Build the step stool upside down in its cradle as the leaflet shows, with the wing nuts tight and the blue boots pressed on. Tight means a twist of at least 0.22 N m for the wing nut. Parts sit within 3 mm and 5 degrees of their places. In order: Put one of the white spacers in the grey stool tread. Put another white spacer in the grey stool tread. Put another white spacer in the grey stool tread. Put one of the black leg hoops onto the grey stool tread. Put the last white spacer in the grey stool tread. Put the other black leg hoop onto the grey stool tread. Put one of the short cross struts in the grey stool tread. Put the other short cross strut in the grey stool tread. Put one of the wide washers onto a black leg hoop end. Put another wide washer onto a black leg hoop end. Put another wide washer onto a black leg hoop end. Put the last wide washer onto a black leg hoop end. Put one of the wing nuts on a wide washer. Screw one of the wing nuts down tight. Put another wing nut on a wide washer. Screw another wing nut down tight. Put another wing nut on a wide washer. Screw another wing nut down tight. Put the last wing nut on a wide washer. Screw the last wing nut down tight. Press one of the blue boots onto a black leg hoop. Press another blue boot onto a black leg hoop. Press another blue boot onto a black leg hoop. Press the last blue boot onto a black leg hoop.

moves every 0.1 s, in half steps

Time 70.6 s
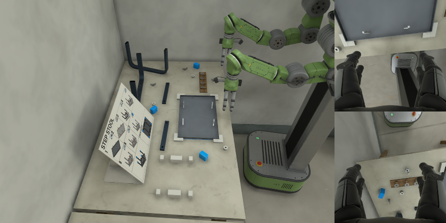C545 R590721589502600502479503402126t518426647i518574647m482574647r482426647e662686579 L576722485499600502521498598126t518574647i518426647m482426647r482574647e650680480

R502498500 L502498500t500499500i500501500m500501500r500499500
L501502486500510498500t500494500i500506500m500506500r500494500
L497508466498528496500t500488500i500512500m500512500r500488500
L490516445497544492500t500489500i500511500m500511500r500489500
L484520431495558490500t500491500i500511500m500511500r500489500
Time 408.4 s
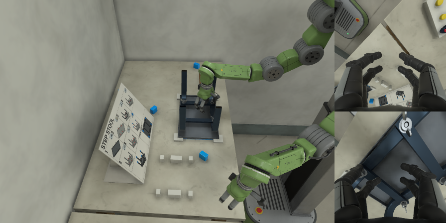C545 R545739492503600501426503433084t519431646i518531647m482531647r482469647e621675489 L553718349488599511428498431037t518526646i518473646m482474646r482527646e626673375

R465498513
R474498530
R485498541
R503496544
R519496539
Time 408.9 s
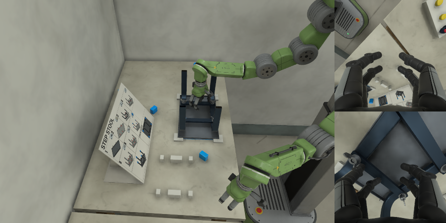C545 R539739499503600501426503433079t519436647i518531647m482531647r482469647e616673492 L553718348488599511428498431037t518526646i518473646m482474646r482527646e626673375

R534498527
R543500513
R544502495
R537500481
R522500468
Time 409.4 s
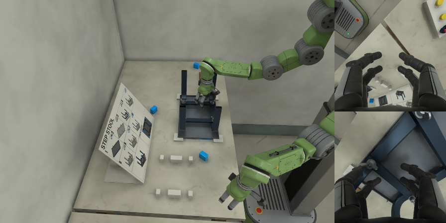C545 R548739501503600501426503433080t518435647i518531647m482531647r482469647e625676492 L553718349488599511428498431037t518526646i518473646m482474646r482527646e626673375

R507500461
R500500472
hold
hold
hold
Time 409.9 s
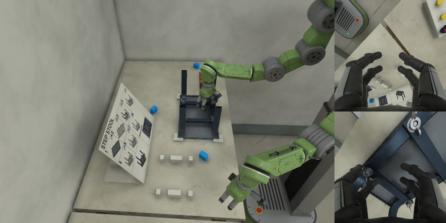C545 R549739495503600501426503433084t518431646i518531647m482531647r482469647e625677490 L553718349488599511428498431037t518526646i518473646m482474646r482527646e626673375

R510490505t500511501i500497500m500497500r500503500
R517480511t500513501i500492500m500492500r500508500
R519474515t500512501i500498500m500498500r500502500
R517472515t500511501i500495499m500495499r500505499
R517476513500498500500t500517500i500486496m500486496r500514496
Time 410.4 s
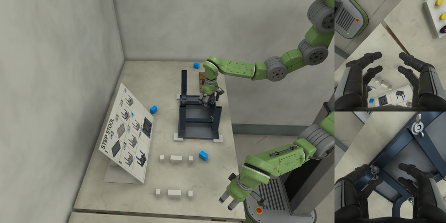C545 R552735497503600501426503433066t518445647i518527647m482527647r482474647e628677491 L553718348488599511428498431037t518526646i518473646m482474646r482527646e626673375

R517480513500492500500t500519499i500480494m500480494r500520494
R519490513500486500500t500504499i500499501m500499501r500501501
R519496513500480500500t500502500i500504503m500504503r500495503
R517500515500476500500t500506501
R517500517500476498500t500512500
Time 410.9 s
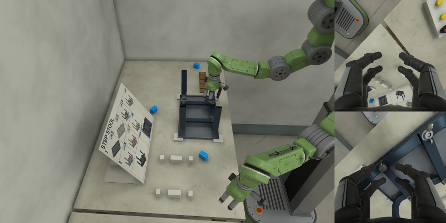C545 R556732500502600501435502424042t518460647i518518646m482518646r482482646e633676492 L553718348488599511428498431037t518526646i518473646m482474646r482527646e626673375

R516500519500476500500t500512500
R513502517500478500500t500513499
R509500515500484500500t500502499i500497499m500497499r500503499
R507500511500490500500t500505498i500490497m500490497r500511497
R504500506502494500500t500504500i500501500m500501500r500500501
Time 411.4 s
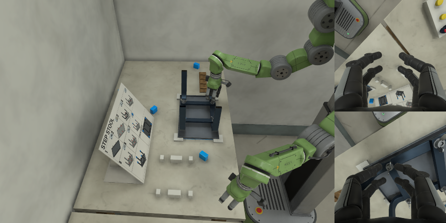C545 R559732505502600501450502413024t518475646i518515645m482515645r482484645e635676493 L553718349488599511428498431037t518526646i518473646m482474646r482527646e626673375

Rt500503501
R502498500500500500500t500502501i500506502
Rt500501500i500498500m500498500r500502499
R502498502500502500500t500502500i500501501m500501501r500499500
R502502502500512500500
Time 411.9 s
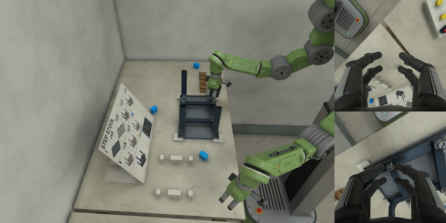C545 R559732505502600502451503413021t518480646i518517646m482517646r482483646e635676493 L553718348488599511428498431037t518526646i518473646m482474646r482527646e626673375

R502506502500522500500
R502510502500526500500i500501500m500501500
R502512500500526500500
R502518500500518500500
R504522498
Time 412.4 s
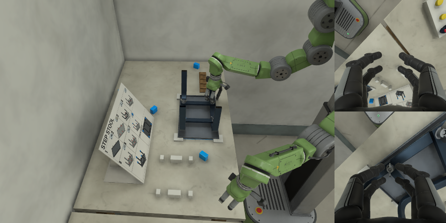C545 R559735505503600502434503425022t518481646i518519647m482519647r482481647e634678493 L553718348488599511428498431037t518526646i518473646m482474646r482527646e626673375

R504516500
R504510502
R502504502
hold
hold
hold
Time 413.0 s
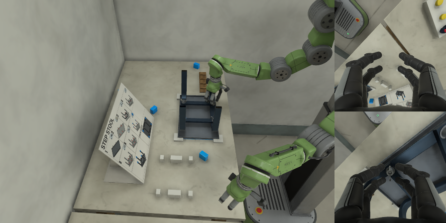C545 R559738505503600502434503425022t518481646i518519647m482519647r482481647e635679492 L553718348488599511428498431037t518526646i518473646m482474646r482527646e626673375

Rt500505500i500495500m500495500r500505500
R502500502500502500500
Rt500505500i500495500m500495500r500505500
R502500500t500505500i500495500m500495500r500505500
R502500500498502502500t500505500i500495500m500495500r500505500
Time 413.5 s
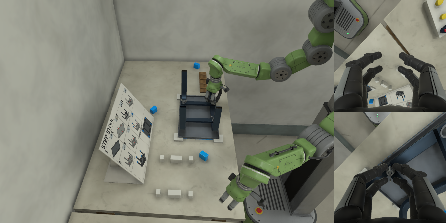C545 R559738505503600502433503425008t518488646i518512647m482513647r482488647e635679492 L553718348488599511428498431037t518526646i518473646m482474646r482527646e626673375

Rt500505500i500495500m500495500r500505500
R502500502500504500500t500505500i500495500m500495500r500506500
R502500502500508500500t500499500i500494500m500495500r500506500
R502500500500516500500t500501499i500498499m500498499r500502499
R504500500500530500500t500512494i500485492m500484492r500515492
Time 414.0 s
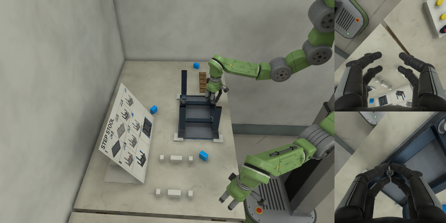C545 R559738505502600501428502430001t518490647i518507647m482509647r482493647e635679493 L553718349488599511428498431037t518526646i518473646m482474646r482527646e626673375

R504500500500552500500t500522488i500473483m500470482r500528482
R502498500500570500500t500528483i500466476m500462473r500535475
R502496500500566500500t500526484
R502496500500552500500m500464474
R502496500500544500500
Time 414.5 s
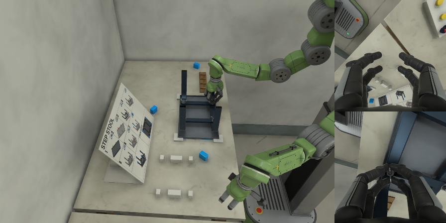C545 R560739505503600500403503474000t518493646i518505645m482507646r482495646e635681492 L553718349488599511428498431037t518526646i518473646m482474646r482527646e626673375

R502496500500544500500
R502496500500544500500
R502496500500542502500
R502496500500542502500
R502496500500542500500
